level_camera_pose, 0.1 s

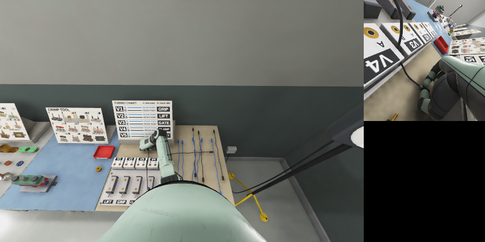R -268 902 484, -3 98 20, -99 -1 -12, 1, tips 21 41 128, 25 68 130, 8 54 76, -13 51 67. Base. Head 0 49. Camera 903, 0 75 66, 100 0 0
R433726371497598520401499488001t500500500i500500500m500500500r500500500 B500500500 E500500

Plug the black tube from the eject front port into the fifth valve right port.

R433726371497598520401500488000t501507497i501494497r500499501
